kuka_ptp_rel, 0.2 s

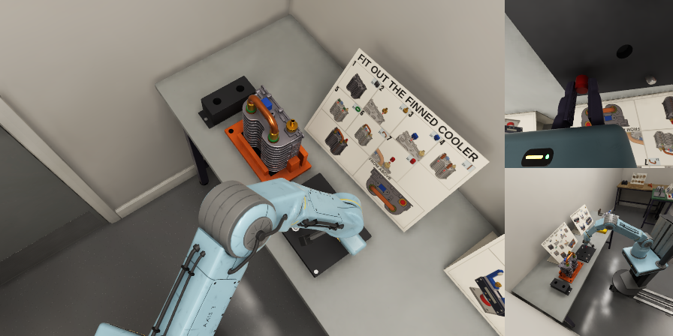R joints 7 55 -31 97 38 36 -38, 573 -268 59, 14 -11 -98, 60 80 0, 18. Torso joints 578. Base. Camera 233 -139 1081, 40 12 -91, 30 -95 0

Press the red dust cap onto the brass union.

PTP_REL {A1 -3.94, A2 -1.37, A3 -3.12, A4 -2.33, A5 -4.16, A6 5.10, A7 4.14}
GRIP(0.1)
